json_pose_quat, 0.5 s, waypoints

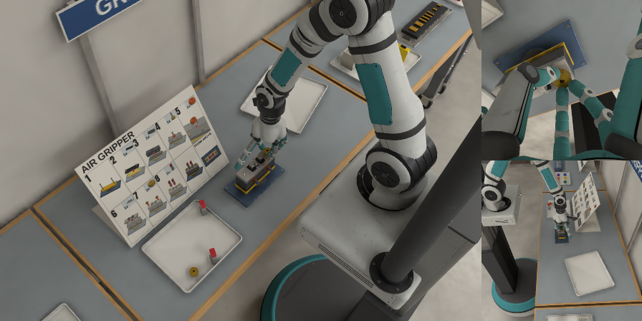R 432 -19 119, 0 -1 -100, -99 -16 0, 18, tips 0 -17 147, 113 -36 129, 11 14 147, -9 14 146, -113 -36 129. Base. Camera -55 656 1217, 38 -44 -81, -74 -67 1
{"arm": {"position": [0.432, -0.019, 0.119], "rotation": [0.003, 0.762, -0.648, 0.003], "gripper": 0.018, "thumb": [0.000, -0.017, 0.147], "index": [0.113, -0.036, 0.129], "middle": [0.011, 0.014, 0.147], "ring": [-0.009, 0.014, 0.146], "little": [-0.113, -0.036, 0.129]}, "base": [0.000, 0.000, 0.000]}

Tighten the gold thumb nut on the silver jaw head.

{"arm": {"position": [0.432, -0.018, 0.123], "rotation": [0.004, 0.839, -0.545, 0.003], "gripper": 0.011, "middle": [0.007, 0.010, 0.145], "ring": [-0.010, 0.009, 0.145]}}
